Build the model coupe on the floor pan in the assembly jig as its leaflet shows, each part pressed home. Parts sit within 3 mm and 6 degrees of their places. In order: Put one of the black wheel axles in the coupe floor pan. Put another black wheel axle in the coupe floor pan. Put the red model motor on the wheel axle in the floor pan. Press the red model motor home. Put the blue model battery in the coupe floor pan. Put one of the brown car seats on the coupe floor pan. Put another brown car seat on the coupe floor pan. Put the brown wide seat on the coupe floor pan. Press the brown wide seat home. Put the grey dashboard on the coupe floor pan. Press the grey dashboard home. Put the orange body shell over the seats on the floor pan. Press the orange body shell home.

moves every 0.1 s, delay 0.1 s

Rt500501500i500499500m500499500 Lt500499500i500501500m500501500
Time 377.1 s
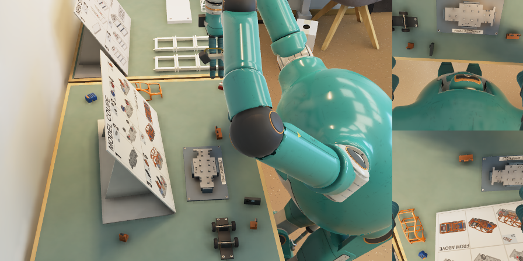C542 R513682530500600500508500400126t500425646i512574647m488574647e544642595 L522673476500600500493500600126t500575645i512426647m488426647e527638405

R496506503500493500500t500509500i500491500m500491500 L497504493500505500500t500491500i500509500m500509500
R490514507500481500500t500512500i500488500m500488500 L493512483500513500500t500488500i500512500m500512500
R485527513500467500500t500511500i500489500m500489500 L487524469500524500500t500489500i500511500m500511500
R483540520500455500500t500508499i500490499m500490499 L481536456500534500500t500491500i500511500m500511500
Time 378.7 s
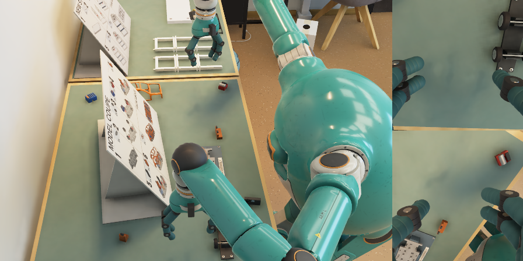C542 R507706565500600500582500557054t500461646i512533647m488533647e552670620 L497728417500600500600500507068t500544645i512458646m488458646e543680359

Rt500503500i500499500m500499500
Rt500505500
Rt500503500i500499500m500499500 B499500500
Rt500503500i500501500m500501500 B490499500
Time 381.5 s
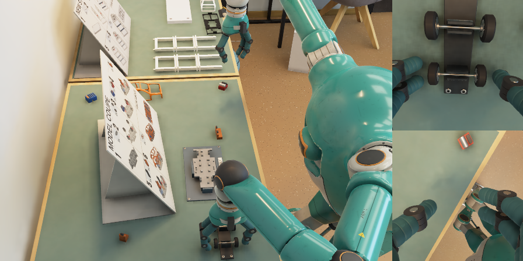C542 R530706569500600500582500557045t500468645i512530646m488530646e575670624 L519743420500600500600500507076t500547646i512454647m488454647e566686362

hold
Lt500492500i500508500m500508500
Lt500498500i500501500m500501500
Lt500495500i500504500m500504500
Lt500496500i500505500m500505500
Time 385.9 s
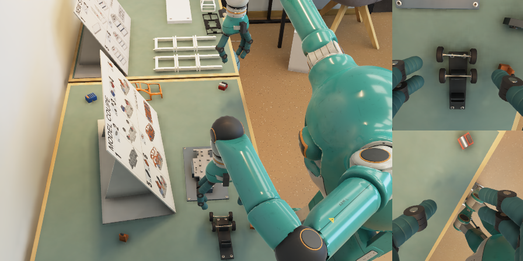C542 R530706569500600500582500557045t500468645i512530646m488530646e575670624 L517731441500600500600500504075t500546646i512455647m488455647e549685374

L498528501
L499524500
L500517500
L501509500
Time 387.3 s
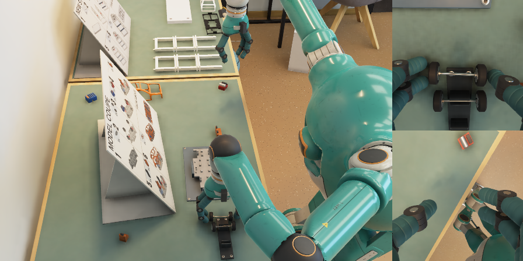C542 R530706569500600500582500557045t500468645i512530646m488530646e575670624 L516744442500600499600500503063t500540646i512460647m488461647e548690374

Li500502500m500502500
Lt500495499i500504499m500504500
Lt500491498i500506499m500506499
L500498500t500490498i500507499m500507499
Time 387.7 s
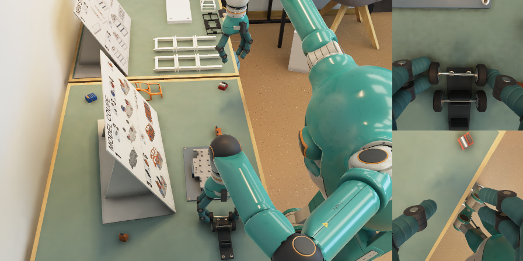C542 R530706569500600500582500557045t500468645i512530646m488530646e575670624 L516744442500600499600500503057t500538646i512463647m488463647e548690374

L500489500t500490498i500507499m500508499
L499478500i500508499
L498467504t500491499
L497461511
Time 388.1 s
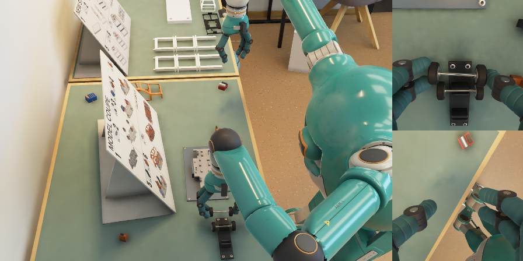C542 R530706569500600500582500557045t500468645i512530646m488530646e575670624 L516737442500600500600500503056t500536645i512464647m488464647e548688374

L493468526500499500500
L489480540500498500500t500492499i500507499m500507499e471490535
L486491549500498500500i500506499e468493543
L485499551500498500500m500506499e470497546
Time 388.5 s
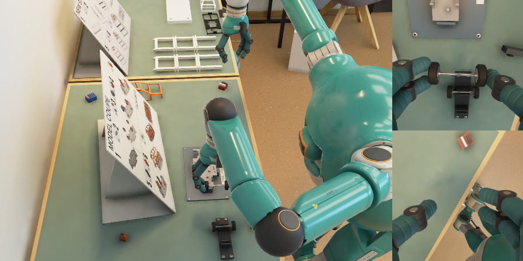C542 R530706569500600500582500557045t500468645i512530646m488530646e575670624 L513725455500600500600500505056t500537645i512464647m488464647e540683384

L489511542500498500500t500493499
L492520529
L496525514
L499522504
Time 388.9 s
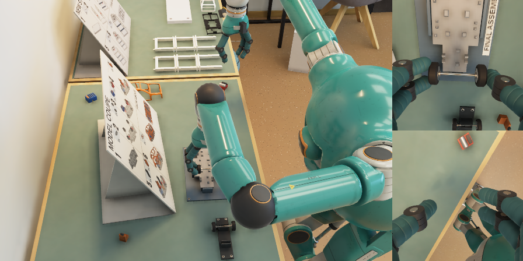C542 R530706569500600500582500557045t500468645i512530646m488530646e575670624 L508731472501600499600499507056t500537645i512464646m488464646e530684400

L500513500
hold
hold
L499502499500499500500
L498504498500498500500
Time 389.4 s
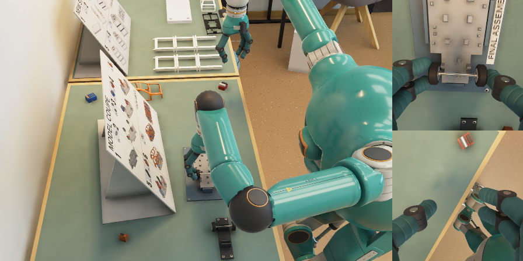C542 R530706569500600500582500557045t500468645i512530646m488530646e575670624 L508736472500600500600500507056t500537645i512464646m488464646e529687400

L499505498
L500505499
L500504500
L500503500
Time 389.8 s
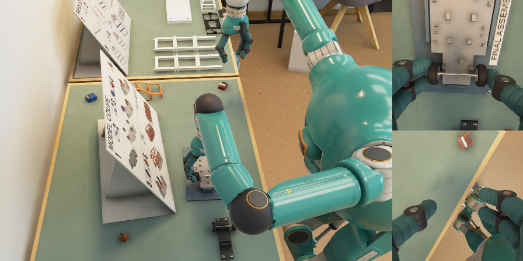C542 R530706569500600500582500557045t500468645i512530646m488530646e575670624 L508738471500600500600500509056t500537645i512464646m488464646e529689400

L500504500
L500505500
L500505500
L500504500
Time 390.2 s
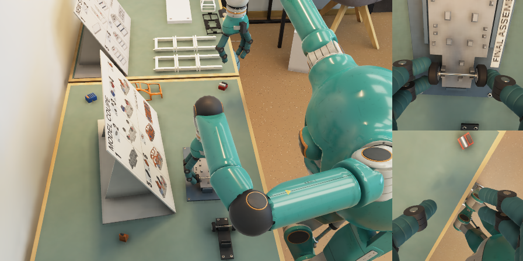C542 R530706569500600500582500557045t500468645i512530646m488530646e575670624 L508740471500600499600500509056t500537645i512464646m488464646e529690400

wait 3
Lt500496500i500503500m500503500
Lt500501500i500501500m500501500
Lt500501500i500498500m500498500
Lt500503500i500497500m500497500
Lt500503500i500496500m500496500
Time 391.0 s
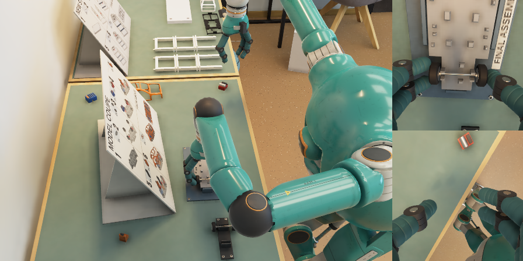C542 R530706569500600500582500557045t500468645i512530646m488530646e575670624 L508741471500600500600500509058t500539646i512463647m488463647e529690400

Lt500505500i500495500m500495500
hold
hold
hold
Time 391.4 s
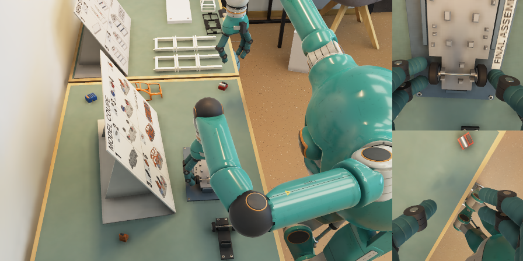C542 R530706569500600500582500557045t500468645i512530646m488530646e575670624 L508741471500600500600500509067t500543646i512459647m488459647e529690400

hold
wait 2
L500488500t500504500i500496500m500496500
L500475499
L502469494t500503500
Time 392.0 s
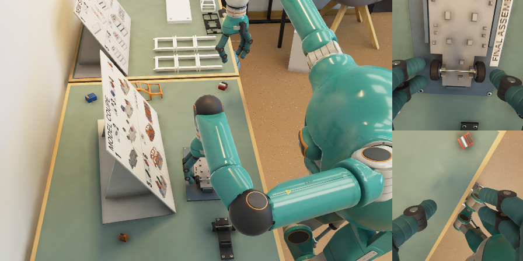C542 R530706569500600500582500557045t500468645i512530646m488530646e575670624 L508737471500600500600500509072t500545646i512456647m488456647e529689400

L505472485
L510482467
L515494450e528495456
L518501440500501500500e539497447
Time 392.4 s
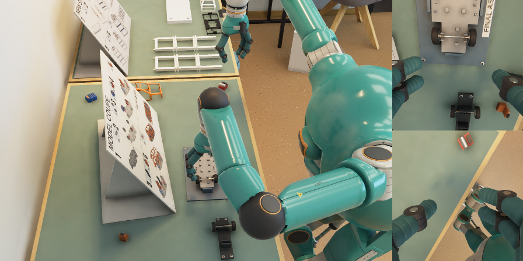C542 R530706569500600500582500557045t500468645i512530646m488530646e575670624 L511727461500600500600500509076t500547646i512454647m488454647e533684393

L519502440e544498450
L516503451e539499462
L511503466e529500475
L505503482e515499489
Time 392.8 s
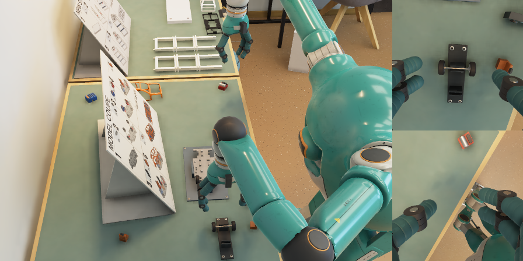C542 R530706569500600500582500557045t500468645i512530646m488530646e575670624 L518728437499600500600501508076t500547646i512454647m488454647e551683372

hold
hold
hold
L498516498
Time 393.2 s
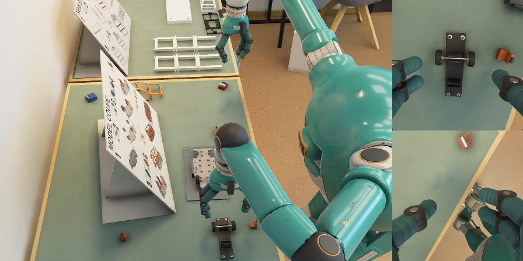C542 R530706569500600500582500557045t500468645i512530646m488530646e575670624 L519729434500600500600500508076t500547646i512454647m488454647e555682369

L497531497501500499500
L498534498
L500528499
L501516500
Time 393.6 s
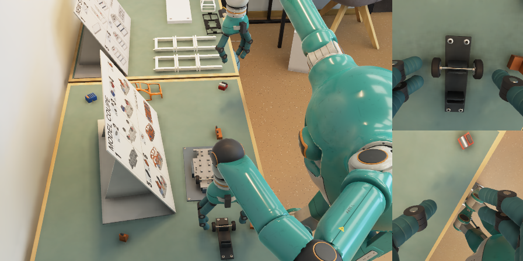C542 R530706569500600500582500557045t500468645i512530646m488530646e575670624 L518741433501600500600499508076t500547646i512454647m488454647e555687368

hold
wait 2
Lt500492500i500508500m500508500
Lt500498500i500502500m500502500
Lt500494500i500504500m500504500
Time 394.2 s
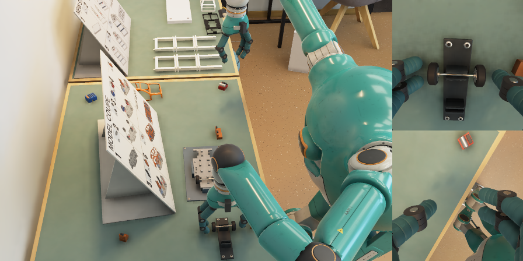C542 R530706569500600500582500557045t500468645i512530646m488530646e575670624 L518743433501600500600499508074t500546646i512455647m488455647e555689368

Lt500496500i500505500m500505500
hold
Lt500495500i500505500m500505500
Lt500499500i500501500m500501500
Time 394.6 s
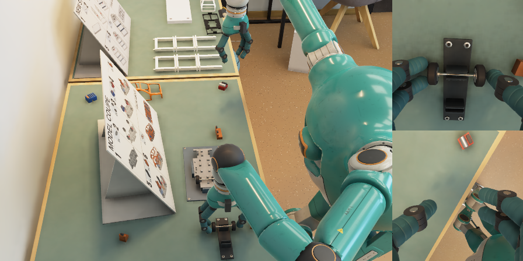C542 R530706569500600500582500557045t500468645i512530646m488530646e575670624 L518743433501600500600499508062t500540646i512461647m488461647e556689368

Lt500495500i500504500m500504500
Lt500492498i500506499m500506499
Lt500490498i500507499m500507499
L499493500t500490498i500508499m500508499
L499481500
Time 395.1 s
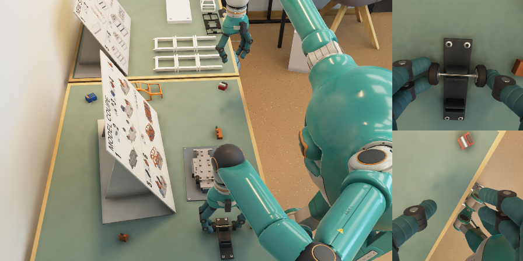C542 R530706569500600500582500557045t500468645i512530646m488530646e575670624 L518743433501600500600499508056t500537645i512464646m488464646e556689368

L499468505
L497458513e488483511
L494464529e475485523
L490480547e462492536
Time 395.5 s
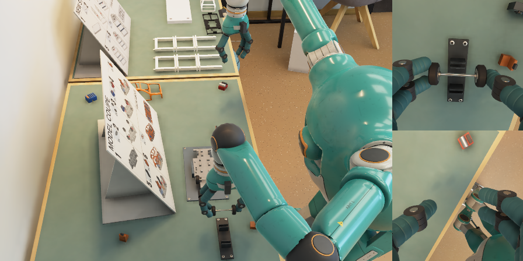C542 R530705569500600500582500557045t500468645i512530646m488530646e575670624 L517728437500600501600500508056t500537645i512464646m488464646e553684370

L488494559e456498548
L487498564t500492499i500507499m500507499e459499552
L486499565500499501500
L486500566
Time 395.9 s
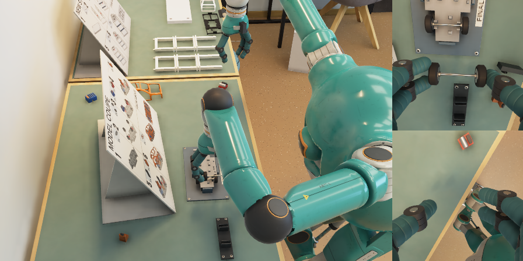C542 R530706569500600500582500557045t500468645i512530646m488530646e575670624 L512725464501600500600499508056t500537645i512464646m488464646e536682390

L487500564i500506499m500506499
L488500561
L490505550
L493515532
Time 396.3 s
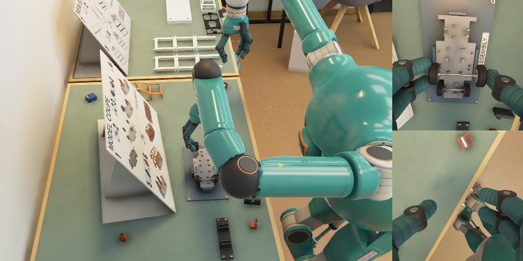C542 R530706569500600500582500557045t500468645i512530646m488530646e575670624 L507725491501600500600499508056t500537645i512464646m488464646e524681417

L496523515
L498527504
L500522500e499508498
hold
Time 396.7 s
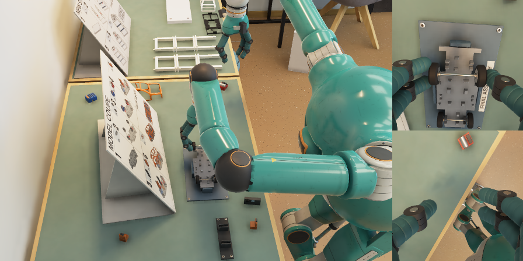C542 R530706569500600500582500557045t500468645i512530646m488530646e575670624 L505735498501600500600499509056t500537645i512464646m488464646e522686425

L500501500
hold
hold
L500503500
L501505500
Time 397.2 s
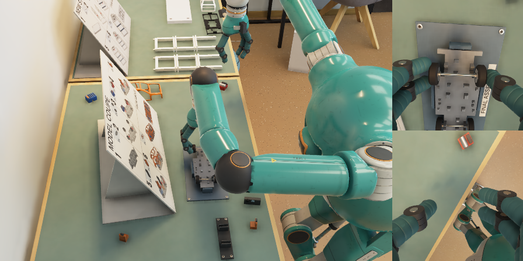C542 R530706569500600500582500557045t500468645i512530646m488530646e575670624 L505736498501600500600499508056t500537645i512464646m488464646e522686425

L501505500
L501504500
L500504500
L500503500
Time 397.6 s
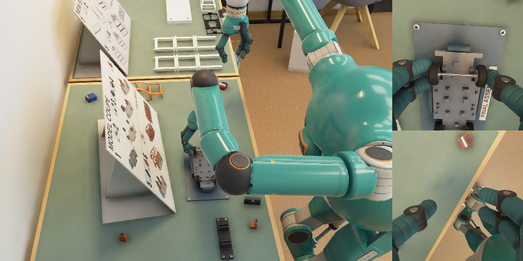C542 R530706569500600500582500557045t500468645i512530646m488530646e575670624 L506738498501600500600499509056t500537645i512464646m488464646e522687424

L500504500
L500505500
L500505500
L500505500
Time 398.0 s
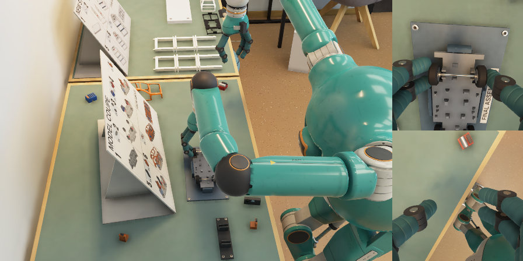C542 R530706569500600500582500557045t500468645i512530646m488530646e575670624 L506740498501600500600499508056t500537645i512464646m488464646e522688424

L500505500
hold
hold
hold
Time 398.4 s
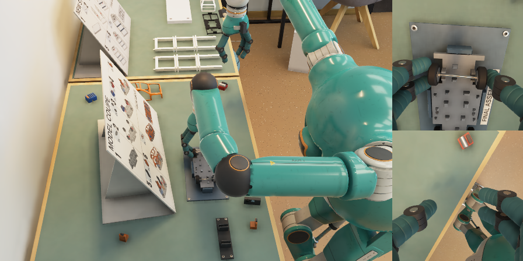C542 R530706569500600500582500557045t500468645i512530646m488530646e575670624 L506740498501600500600499508056t500537645i512464646m488464646e522689424

Lt500496500i500503500m500503500
Lt500501500i500501500m500501500
Lt500502500i500498500m500498500
L500502500500501500500t500503500i500497500m500497500
Lt500503500i500496500m500496500
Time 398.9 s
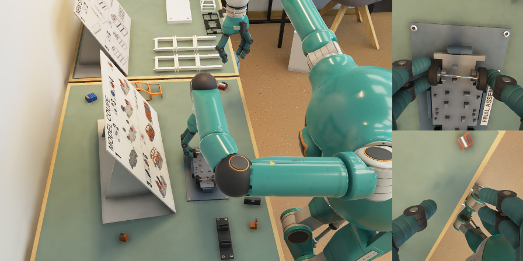C542 R530706569500600500582500557045t500468645i512530646m488530646e575670624 L506741498501600500600499509058t500538645i512463646m488463646e522689424

L500500500500500500500t500505500i500495500m500495500
Lt500504500
hold
hold
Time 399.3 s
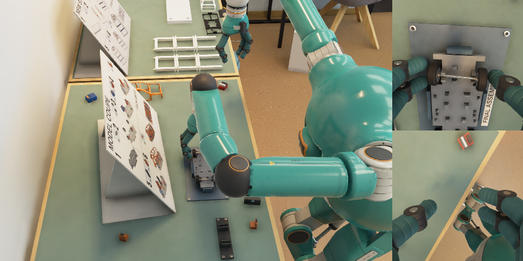C542 R530706569500600500582500557045t500468645i512530646m488530646e575670624 L506741498501600500600499508067t500543645i512459646m488459646e522689424

hold
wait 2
L503500500
L505500500
L504500500
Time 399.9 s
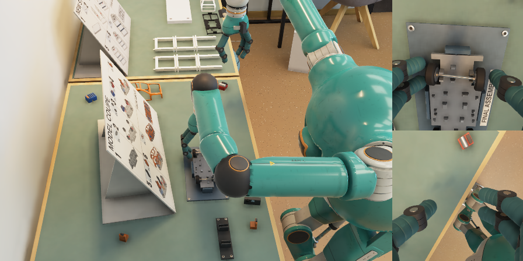C542 R530706569500600500582500557045t500468645i512530646m488530646e575670624 L507741498501600500600499508069t500544645i512458646m488458646e522689424

L503500500
hold
L500500500
L497500500
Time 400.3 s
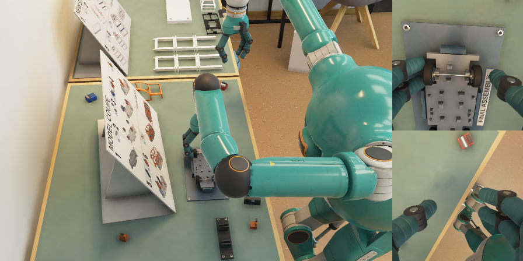C542 R530706569500600500582500557045t500468645i512530646m488530646e575670624 L508741498501600500600499508069t500544645i512457646m488457646e522689424

L495500500
hold
hold
hold
